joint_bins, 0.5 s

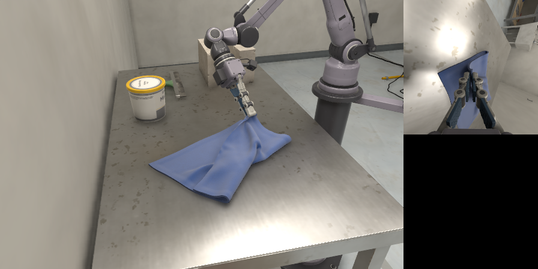R joints 41 28 133 44 103 -12, 414 -143 55, 28 66 -70, 28 64 71, 3. Camera 1103 192 460, -69 -50 -53, -57 82 -3

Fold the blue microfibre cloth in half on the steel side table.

133 139 129 125 139 117 4
